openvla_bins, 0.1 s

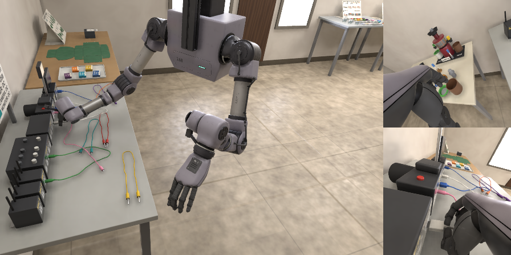R -727 -21 1471, -42 77 48, -9 -57 82, 0, tips 15 37 107, 21 51 109, 5 44 70, -11 40 62, -27 37 56. L -21 203 820, -6 82 57, 60 -43 68, 96, tips 15 12 123, 26 -106 124, 5 -106 125, -16 -106 122, -40 -102 103. Base. Camera 897, 6 -82 -57

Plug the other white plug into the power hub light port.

128 128 128 128 128 128 0 128 128 128 128 128 128 128 128 127 128 128 127 128 128 128 128 128 128 128 128 128 255 128 128 128 128 128 128 128 128 128 128 128 128 128 128 128 128 128 128
